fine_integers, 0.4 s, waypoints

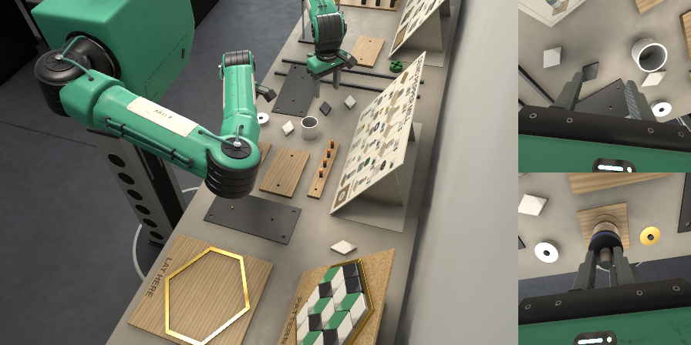R 323 46 124, 0 0 -100, -1 -100 0, 25. L 501 250 131, 0 0 -100, -64 -76 0, 59. Base. Camera 759 -744 975, -30 57 -77, 93 37 -10
32304,4611,12380,-31409,83,38,2486,50088,24994,13058,-29505,10769,-59,5948,0,0,0

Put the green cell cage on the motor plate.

32340,4412,14123,-31421,83,33,2486,50906,26570,12750,-29275,11415,-49,6548,6,-10,-1
